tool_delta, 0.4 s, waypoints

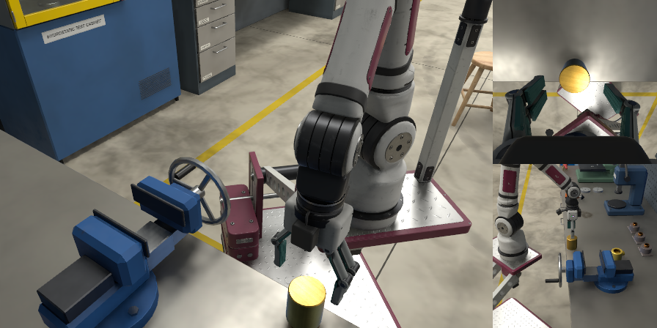R 99 520 423, 0 100 0, -82 0 58, 95. Camera 1491, 0 59 81, 100 0 0

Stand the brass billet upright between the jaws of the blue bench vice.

R502499571501499500500
